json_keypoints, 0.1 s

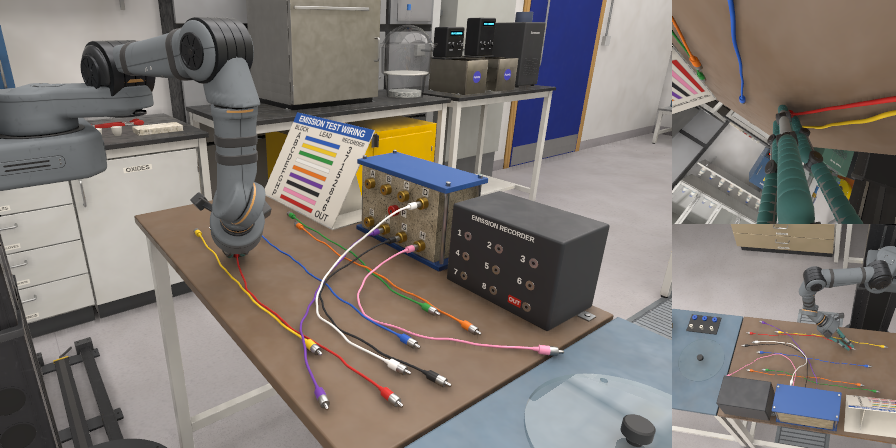R 373 -138 21, 25 73 -64, -21 -61 -77, 16. Base. Camera 2 -1072 473, 53 77 -37, 82 -57 0
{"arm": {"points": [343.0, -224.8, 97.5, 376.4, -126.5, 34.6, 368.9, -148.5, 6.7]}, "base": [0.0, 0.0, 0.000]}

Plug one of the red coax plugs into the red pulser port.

{"arm": {"points": [344.0, -224.9, 101.0, 375.7, -131.8, 31.5, 371.6, -144.0, 16.2]}, "base": [0.0, -0.1, 0.000]}
